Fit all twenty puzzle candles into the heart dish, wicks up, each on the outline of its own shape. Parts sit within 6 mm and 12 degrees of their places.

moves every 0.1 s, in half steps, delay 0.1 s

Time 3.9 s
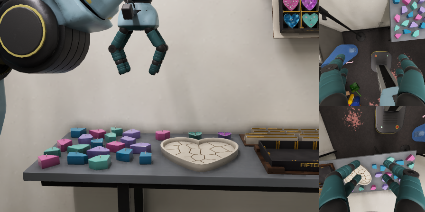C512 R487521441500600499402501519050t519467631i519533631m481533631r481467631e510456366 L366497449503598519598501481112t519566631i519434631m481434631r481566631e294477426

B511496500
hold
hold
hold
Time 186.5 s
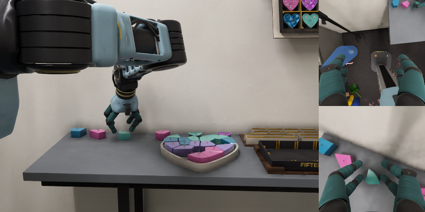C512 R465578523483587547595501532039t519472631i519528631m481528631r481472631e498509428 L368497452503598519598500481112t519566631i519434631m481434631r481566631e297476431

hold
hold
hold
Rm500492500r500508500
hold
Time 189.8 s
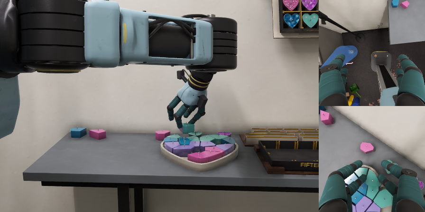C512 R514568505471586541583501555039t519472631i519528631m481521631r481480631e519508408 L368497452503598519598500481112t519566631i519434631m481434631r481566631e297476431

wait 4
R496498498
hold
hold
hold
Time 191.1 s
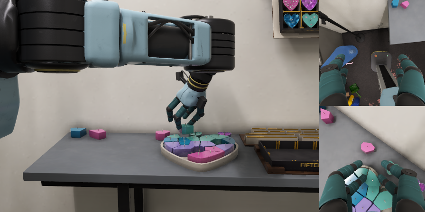C512 R513570506470587540582501557039t519472631i519528631m481521631r481480631e519509409 L368497452503598519598500481112t519566631i519434631m481434631r481566631e297476431

R500510496
R497508492
R496508490
R497508492
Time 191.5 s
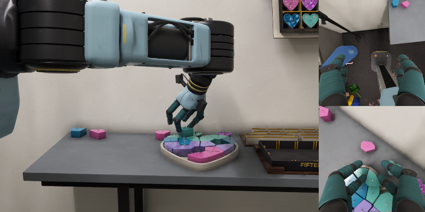C512 R513571505470586540582501558039t519472631i519528631m481521631r481480631e518509409 L368497452503598519598500480112t519566631i519434631m481434631r481566631e297476431

R497506495
R498504497
hold
hold
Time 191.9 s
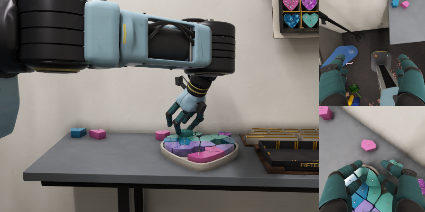C512 R513573505470586540582501558039t519472631i519528631m481521631r481480631e519510408 L368497452503598519598500481112t519566631i519434631m481434631r481566631e297476431

hold
Rm500507500r500491500
Rm500511500r500490500
Rr500490499
Rm500506500r500494500
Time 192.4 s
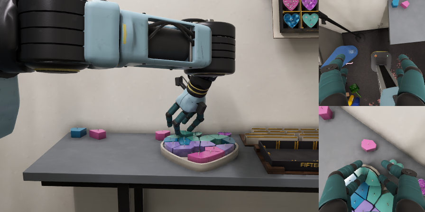C512 R513573504470587540582501558039t519472631i519528631m481525631r481475631e519510408 L368497452503598519598500481112t519566631i519434631m481434631r481566631e297476431

Rm500499500r500499500
Rr500502501
Rm500497500
hold
Rr500501500
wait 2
R499486498
R499474498
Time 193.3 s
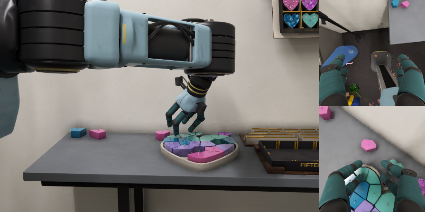C512 R513573504470587540582501558039t519472631i519528631m481527631r481473631e519510408 L368497452503598519598500481112t519566631i519434631m481434631r481566631e297476431

R499462498
R494458499
R474462504503498501500
R449474513505498504500
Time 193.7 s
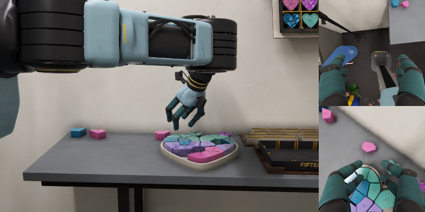C512 R512568505470586541582501558039t519472631i519528631m481527631r481473631e520508407 L368497452503598519598500481112t519566631i519434631m481434631r481566631e297476431

R416482524508496505500
R392486531510494508500
R376486539512492509500e477498531
R367488540512490509500
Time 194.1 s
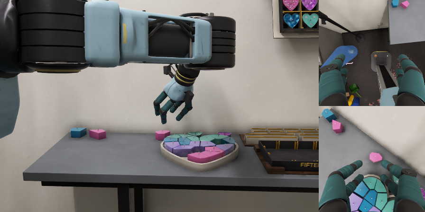C512 R501565508468584543581501559039t519472631i519528631m481527631r481473631e518507409 L368497452503598519598500481112t519566631i519434631m481434631r481566631e297476431

R363490540512490509500
R360496540514492510500
R358500541512492511500
R357504539512492511500
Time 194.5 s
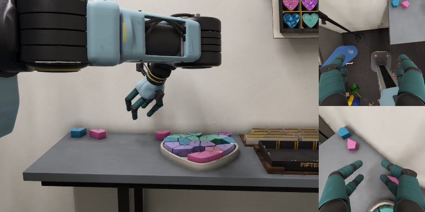C512 R478563516461579547577501563039t519472631i519528631m481527631r481473631e513507416 L368497452503598519598500481112t519566631i519434631m481434631r481566631e297476431

R363508538512492511500
R375516533512492509500
R401532526510494508500
R429546518509496506500
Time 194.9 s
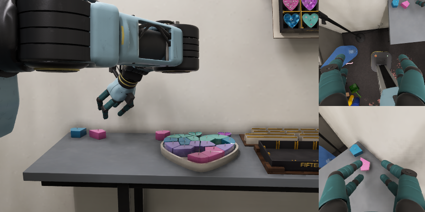C512 R457564522455574549574502567039t519472631i519528631m481527631r481473631e503511424 L368497452503598519598500481112t519566631i519434631m481434631r481566631e297476431

R459540509
R483524503
hold
hold
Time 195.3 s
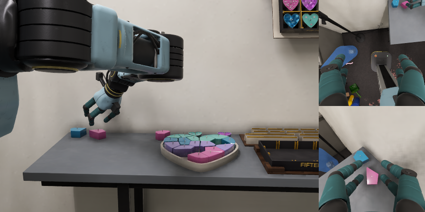C512 R445571525451571551573501569039t519472631i519528631m481527631r481473631e497515427 L368497452503598519598500481112t519566631i519434631m481434631r481566631e297476431

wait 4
R502498496
hold
hold
hold
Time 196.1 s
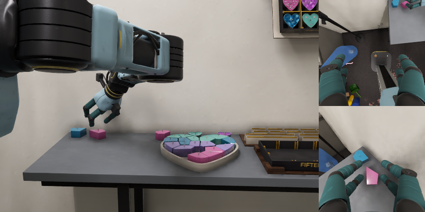C512 R445571525451571551573501569039t519472631i519528631m481527631r481473631e497515427 L368497452503598519598500481112t519566631i519434631m481434631r481566631e297476431

R502518499t500498500i500502500m500502500r500498500
R500536500500498500500
R500544500
R500538500
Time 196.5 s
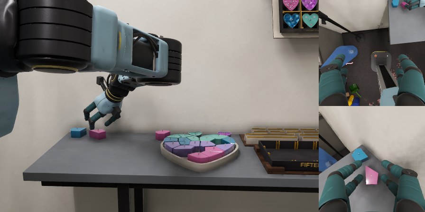C512 R445575526451571551572501569042t519471631i519529631m481529631r481471631e496517427 L368497452503598519598500481112t519566631i519434631m481434631r481566631e297476431

R502524499
hold
hold
hold
